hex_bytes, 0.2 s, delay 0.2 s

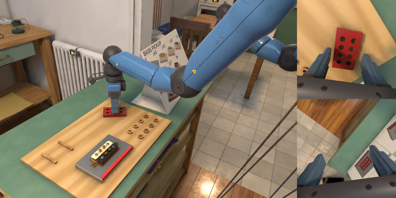R 333 410 985, 0 100 0, -95 0 -30, 94. L -114 544 786, 0 100 0, -15 0 99, 64. Base. Camera 598, 3 54 84, 100 -5 0

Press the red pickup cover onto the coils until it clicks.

80080080080080080000081E7FE86B80080080052E800800800
